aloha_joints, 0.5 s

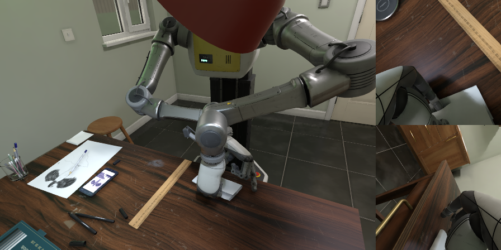R joints 54 11 -85 99 11 -56 19, 514 221 13, 50 1 -87, 8 100 5, 70, tips 9 -7 133, 17 112 134, 6 47 80, -11 43 72. L joints 70 50 -86 105 78 -72 71, 561 165 26, -62 0 -78, -78 0 62, 7, tips 16 -34 134, 17 -68 135, 7 -48 79, -11 -44 71. Torso joints 675. Camera 995 354 522, -74 -45 -50, -48 87 -9
[1.213, 0.873, -1.498, 1.839, 1.364, -1.257, 1.237, 0.07, 0.016, -0.034, 0.134, 0.017, -0.068, 0.135, 0.007, -0.048, 0.079, -0.011, -0.044, 0.071, 0.951, 0.187, -1.487, 1.729, 0.198, -0.971, 0.339, 0.68, 0.009, -0.007, 0.133, 0.017, 0.112, 0.134, 0.006, 0.047, 0.080, -0.011, 0.043, 0.072, 0.675]

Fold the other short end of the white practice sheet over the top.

[1.221, 0.849, -1.489, 1.775, 1.378, -1.257, 1.197, 0.06, 0.016, -0.034, 0.134, 0.017, -0.067, 0.135, 0.007, -0.048, 0.080, -0.011, -0.044, 0.071, 0.950, 0.186, -1.487, 1.728, 0.195, -0.970, 0.339, 0.67, 0.009, -0.005, 0.134, 0.017, 0.112, 0.134, 0.006, 0.047, 0.080, -0.011, 0.043, 0.072, 0.675]
